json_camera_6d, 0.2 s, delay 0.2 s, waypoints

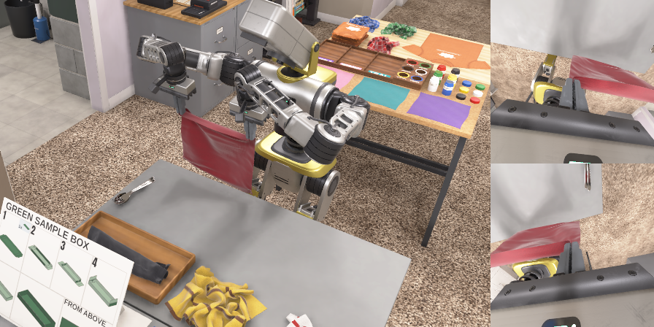R -208 -174 1629, 4 71 71, -86 -34 39, 2. L 16 -87 1529, 4 71 70, -86 -34 39, 3. Base. Camera 1952, 5 -80 -59
{"right": {"position": [-0.208, -0.174, 1.629], "rotation": [-0.515, 0.619, -0.593, -0.856, -0.343, 0.386], "gripper": 0.002}, "left": {"position": [0.016, -0.087, 1.529], "rotation": [-0.516, 0.617, -0.594, -0.856, -0.339, 0.391], "gripper": 0.003}, "base": [0.000, 0.000, 0.000]}

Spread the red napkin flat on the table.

{"right": {"position": [-0.207, -0.189, 1.617], "rotation": [-0.515, 0.621, -0.591, -0.856, -0.344, 0.385], "gripper": 0.000}, "left": {"position": [0.017, -0.103, 1.517], "rotation": [-0.517, 0.618, -0.593, -0.855, -0.338, 0.393], "gripper": 0.006}, "base": [0.000, 0.000, 0.000]}
